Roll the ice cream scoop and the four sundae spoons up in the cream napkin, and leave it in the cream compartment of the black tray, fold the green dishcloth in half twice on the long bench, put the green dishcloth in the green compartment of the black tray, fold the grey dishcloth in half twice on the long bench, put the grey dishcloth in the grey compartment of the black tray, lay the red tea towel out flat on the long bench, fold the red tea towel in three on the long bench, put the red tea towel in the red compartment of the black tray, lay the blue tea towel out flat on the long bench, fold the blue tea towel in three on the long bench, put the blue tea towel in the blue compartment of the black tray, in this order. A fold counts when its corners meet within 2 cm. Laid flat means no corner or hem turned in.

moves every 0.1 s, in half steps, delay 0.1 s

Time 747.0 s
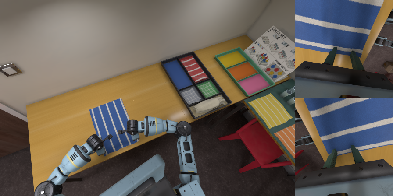C562 R487780319500600500459500591044e564730316 L434780295499600500540500408043e386728235

R510504480 L509504482
R510504480 L510504480
R510504480 L510504480
R510504480 L508504479
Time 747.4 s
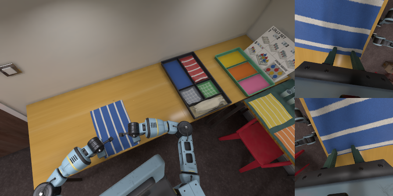C562 R489780315500600500459500591044e566730316 L436780291499600500540500408043e385728233

R510504480 L507504481498498499500
R509504478 L509504482
R508504479 L509504482
R508504484 L507504483
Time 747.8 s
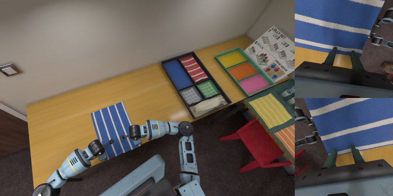C562 R491780311500600500459500591044e567731316 L438780287500600500541500409044e384728232

R507504488 L505504487
hold
hold
hold
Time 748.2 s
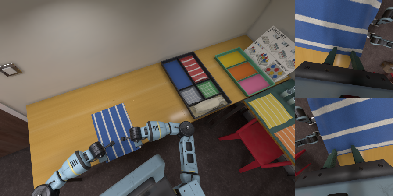C562 R492780308500600500459500591044e568731316 L439780285499600500541500409044e383728232

R499494497502500501503 L501494498502500501504
R500486496507500505509 L501484496507500503509
R500476489512500507500 L503474493513500505500
R504472484518500509500 L506472485519500507500
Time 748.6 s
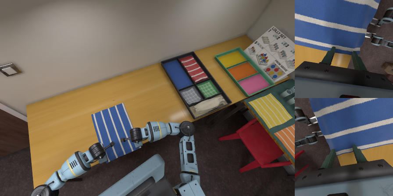C562 R492778307498600504459496591053e569730316 L439778284498600504541504409053e383727231

R509478476522500511500 L509480476522500509500
R515492472524500509500 L513492471524500509500
R515506472524500509500 L513506473524500511500
R511516478524500511500 L509518478524500511500
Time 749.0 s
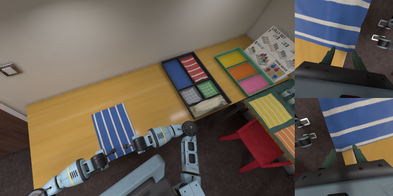C562 R494774302491597521460477589053e572727316 L441774279491597521540522411053e380725228

R505528487524500511500 L505530487524500511500
R501534498524502509500 L501538496522500511504
R494530510524500509500 L496532509524500511500
R490520520525500512505 L493520519525500512500e499512502
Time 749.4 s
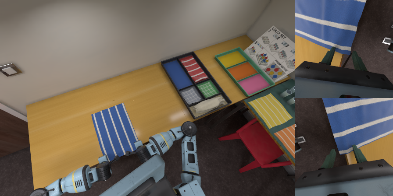C562 R495780300483591538463459583053e572730316 L442781277483591537537541417057e380728227

R492510521522500511500 L492510521524500509500e503502503
R494502515517500507494e497500501 L493502517517500507496e500504500
R495496507509500504500 L496496509509500504500
R497490501504500501494 L499490502504500501496
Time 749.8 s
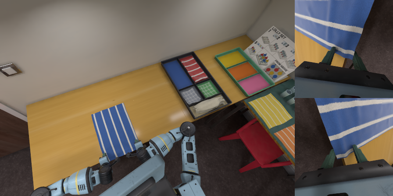C562 R493782304477583551466445576053e572733316 L440782281478583550534555424053e380730227

R501486498 L503484497
R501480496500500500495 L503476497500500500496
R501478496 L501476498
R501478496 L501480498
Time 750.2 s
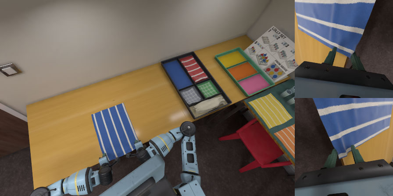C562 R493778303477583551466444576044e571731316 L441779280477583551534556424044e380729228

R501482498 L501484498
R503490499 L501488498
R502494501
R500498500500500500503 L500498500500500500503
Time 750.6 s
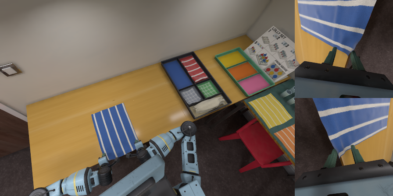C562 R494775303477583551466444576044e572729316 L441775280477583551534556424044e380727228

hold
R500500500500500500496 L500500500500500500497
hold
hold
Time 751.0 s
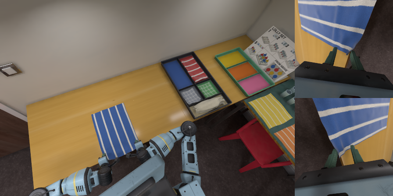C562 R494775303477583551466444576042e572729316 L441775280477583551534556424042e380726227

hold
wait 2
R499502502500500500494 L501500498500500500494
L501502498
R502502501500500500492 L501502498500500500494
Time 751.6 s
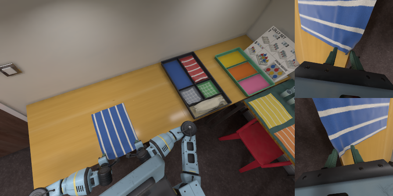C562 R494775303477583551466444576042e572729316 L441775280477583551534556424036e380726228

L501502496
R501502498 L501502496500500500494
R501504498500500500492 L501504496
R501504496 L501504496499500502494
